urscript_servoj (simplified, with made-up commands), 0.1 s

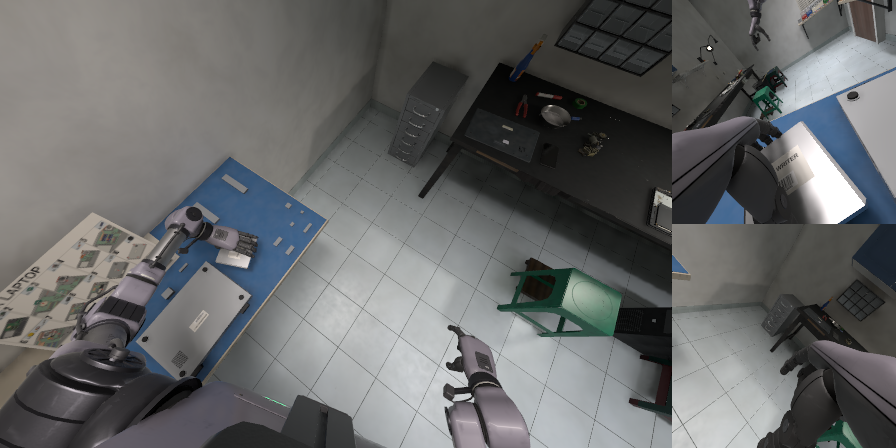R joints -52 28 136 1 -46 27, 231 -331 978, 0 0 -100, 100 0 0, 56, tips 15 -2 124, 25 95 126, 5 44 74, -11 40 66, -27 38 60. L joints -8 43 78 85 -79 -101, 300 455 857, -1 -4 -100, -12 99 -4, 96, tips 16 22 118, 27 -116 118, 5 -116 120, -17 -116 116, -42 -114 94. Torso joints 623. Base. Head 19 69. Camera 213 18 1710, 34 12 -93, 32 -95 0
right: servoj([-0.9103, 0.4837, 2.3692, 0.0099, -0.8096, 0.4774])
right: rq_move(106)
right: set_thumb([0.015, -0.002, 0.124])
right: set_index([0.025, 0.095, 0.126])
right: set_middle([0.005, 0.044, 0.074])
right: set_ring([-0.011, 0.040, 0.066])
right: set_little([-0.027, 0.038, 0.060])
left: servoj([-0.1314, 0.7545, 1.3614, 1.4827, -1.3789, -1.7613])
left: rq_move(0)
left: set_thumb([0.016, 0.022, 0.118])
left: set_index([0.027, -0.116, 0.118])
left: set_middle([0.005, -0.116, 0.120])
left: set_ring([-0.017, -0.116, 0.116])
left: set_little([-0.042, -0.114, 0.094])
set_torso([0.623])
set_base([0.000, 0.000, 0.0000])
set_head([0.3285, 1.1994])

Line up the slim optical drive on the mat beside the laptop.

right: servoj([-0.9068, 0.4790, 2.3698, 0.0114, -0.8148, 0.4711])
right: set_thumb([0.015, -0.001, 0.125])
right: set_middle([0.005, 0.043, 0.074])
right: set_little([-0.027, 0.038, 0.059])
left: servoj([-0.1319, 0.7569, 1.3620, 1.4865, -1.3772, -1.7620])
left: set_thumb([0.016, -0.012, 0.126])
left: set_index([0.027, -0.096, 0.124])
left: set_middle([0.005, -0.104, 0.122])
left: set_ring([-0.018, -0.109, 0.118])
left: set_little([-0.043, -0.116, 0.092])
set_base([-0.001, -0.002, -0.0280])
